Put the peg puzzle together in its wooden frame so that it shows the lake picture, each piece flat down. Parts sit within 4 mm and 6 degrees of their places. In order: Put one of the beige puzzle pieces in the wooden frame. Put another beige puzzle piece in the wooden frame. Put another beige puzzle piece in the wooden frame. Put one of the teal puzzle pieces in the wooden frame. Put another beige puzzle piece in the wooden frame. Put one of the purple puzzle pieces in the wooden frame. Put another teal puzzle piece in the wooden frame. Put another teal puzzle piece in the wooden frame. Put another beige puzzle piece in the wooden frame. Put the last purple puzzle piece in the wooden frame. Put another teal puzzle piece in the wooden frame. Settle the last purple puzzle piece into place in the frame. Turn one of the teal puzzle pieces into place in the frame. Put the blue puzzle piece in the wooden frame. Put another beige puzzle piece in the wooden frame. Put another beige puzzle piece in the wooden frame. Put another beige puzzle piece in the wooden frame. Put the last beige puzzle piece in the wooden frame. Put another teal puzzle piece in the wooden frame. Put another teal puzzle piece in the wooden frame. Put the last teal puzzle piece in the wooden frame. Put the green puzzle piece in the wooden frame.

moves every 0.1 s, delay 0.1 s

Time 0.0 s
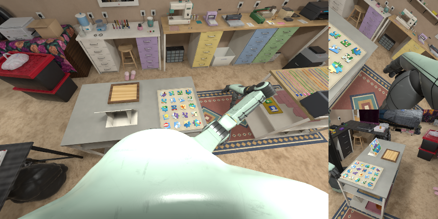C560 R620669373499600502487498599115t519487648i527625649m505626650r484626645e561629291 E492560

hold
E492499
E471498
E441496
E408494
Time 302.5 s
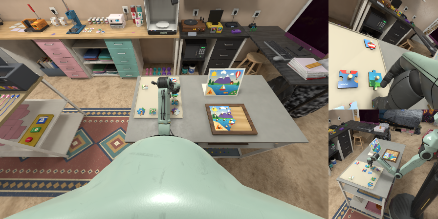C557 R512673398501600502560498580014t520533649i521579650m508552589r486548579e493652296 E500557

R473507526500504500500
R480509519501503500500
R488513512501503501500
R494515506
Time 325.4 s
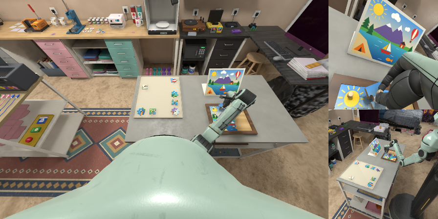C557 R619672368499600501549499587000t519544648i522568650m509554576r486552567e544644286 E500557

R543503499500518499500
R536503500500517498500
R524503501501515498500
R514503501501513498500
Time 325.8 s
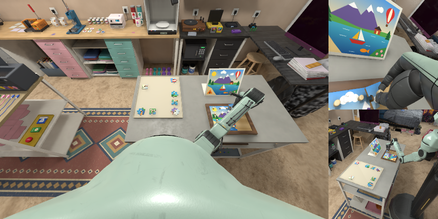C557 R635673367500600502570499572000t519544648i522568650m509554576r486552567e550638289 E500557

R506504501500510499500
R502503501500508499500t503513496
R500505501500505499500
R499508501
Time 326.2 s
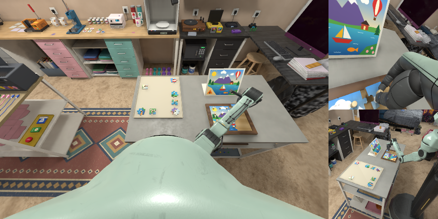C557 R638675367501600502578498563000t520544649i522568650m509554576r486552567e549638290 E500557

R498509500
R498508500
R498506500
R499505500
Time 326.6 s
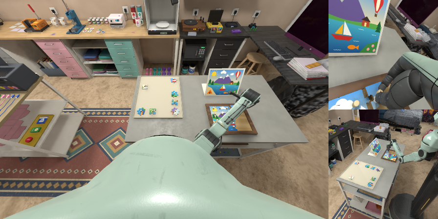C557 R638678367501600502578498563000t520544649i522568650m509554576r486552567e549639290 E500557

hold
hold
R498500500
R498501500
hold
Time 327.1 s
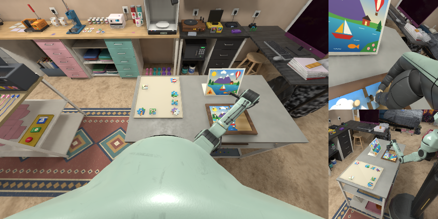C557 R638679367501600502578498563000t520544649i522568650m509554576r486552567e549639290 E500557

hold
R498501500500501499500
hold
R497502500501501498500
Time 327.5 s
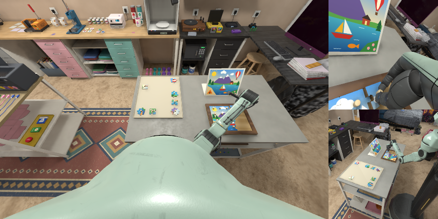C557 R638679367502600502579498562000t520544649i522568650m509554576r486552567e548639290 E500557

R497502500502501498500
R497502500502501498500
R498502500
R498502500500501499500
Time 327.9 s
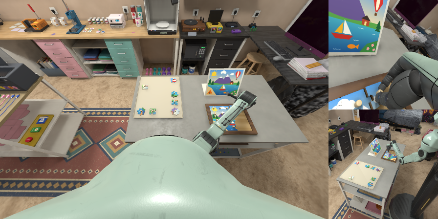C557 R637680367504600504579494561000t520544649i522568650m509554576r486552567e546641289 E500557

R498501500
hold
hold
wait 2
R500500500
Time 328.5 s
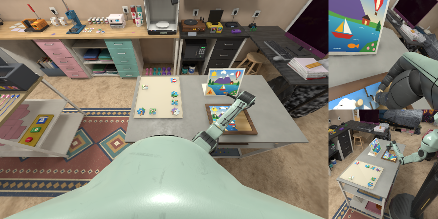C557 R637680367505600504580494560000t520544649i522568650m509554576r486552567e546641289 E500557

hold
R499501499
hold
R499502500
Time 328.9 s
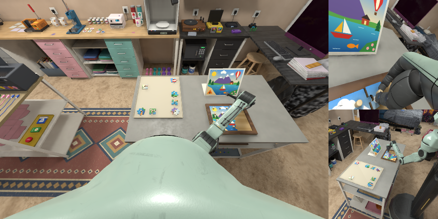C557 R637680367505600504580494560000t520544649i522568650m509554576r486552567e546641288 E500557

R499502501
R499502500
R498502500
R498503500
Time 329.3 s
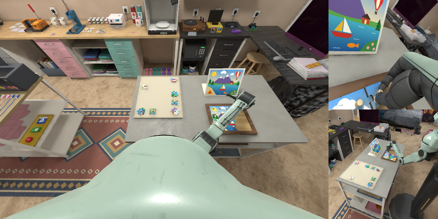C557 R638681367505600504580494560000t520544649i522568650m509554576r486552567e546641288 E500557

hold
R499502500
hold
R499501500
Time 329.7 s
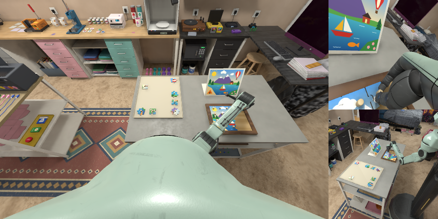C557 R637682367505600504580494560000t520543649i522568650m509554576r486552567e546642288 E500557

R499501500
R498502500
hold
R499502500
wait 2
Rt501506498i501493498
Rt500499500i500499500
Ri500501500
hold
Rt500499500i500501500
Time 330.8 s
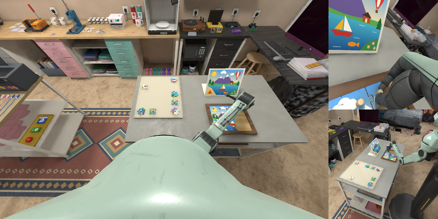C557 R638682367505600504580494560001t519542649i521570651m509554576r486552567e546642288 E500557

Ri500501500
Rt500495500i499505500m500500501r500500501
Rt501490500i499509499m500501504r500498505
Rt500488500m500500506r500499506
Rt500488500m499498509r500499506
R498501500t500491500m499498507r500499506
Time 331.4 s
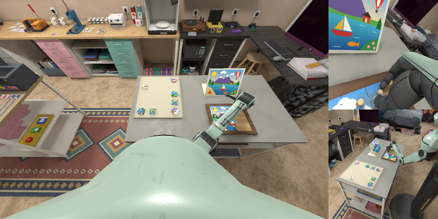C557 R638682367505600504580494560014t520533648i521578650m509554581r486551572e546641288 E500557

Rm499501504r500498505
Rm500500503r500498505
Rt500498501m500500503
Rt500503501
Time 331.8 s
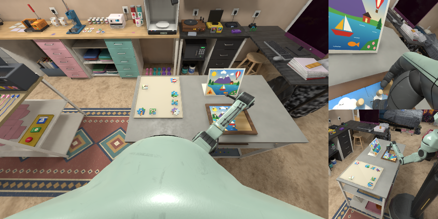C557 R637682367505600504580494560019t520528648i521580650m508553587r486548579e546642288 E500557

hold
R499501500t500505500m500500501
Rt500505499i500496499m501500500r500500499
R499500500t500509498i501491498m500500497r500500497
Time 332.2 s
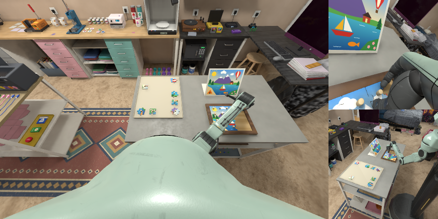C557 R638682367505600504580494560016t520531649i521580650m508552589r486548580e546641289 E500557

R499497500t501512497i502488497m500500496r500500496
R499493500m500500496r500500496
R499491500t500495501i499508502m500500503r500500503
R498489500i498511503m500500503
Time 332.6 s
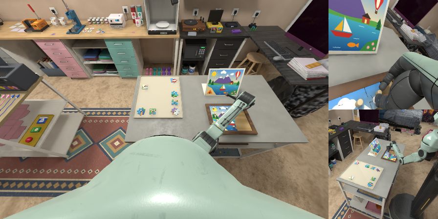C557 R637680367505600504580494560000t521542646i522568647m508552585r487548575e546641289 E500557

R499486500t499492502
R497485500500498500500m500500502
R492486501500495500500
R481489503500493500500
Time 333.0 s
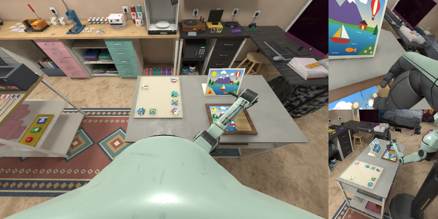C557 R637674367505600504578493562013t520533648i521579650m508552589r486548580e547641289 E500557

R466493505500491501500
R456496506499491501500
R453498507499492500500
R452500508500492500500
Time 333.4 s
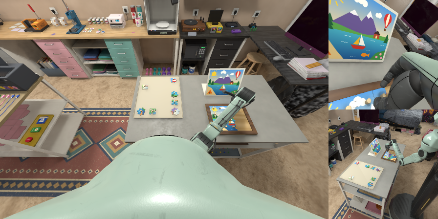C557 R622670370504600505570494571014t520533648i521579650m508552590r486548580e539646287 E500557

R451501508500493501500
R451501509499494501500
R451501510499494501500
R451501510499494501500
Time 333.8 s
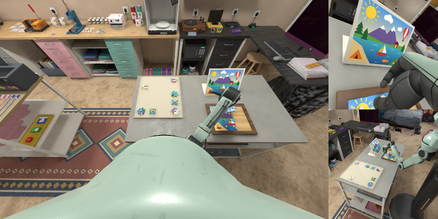C557 R601670373504600505562494578014t520533648i521579650m508552590r486548580e529651286 E500557

R452501510499494501500
R451501511500493501500
R452500512500493501500
R452500513499494501500
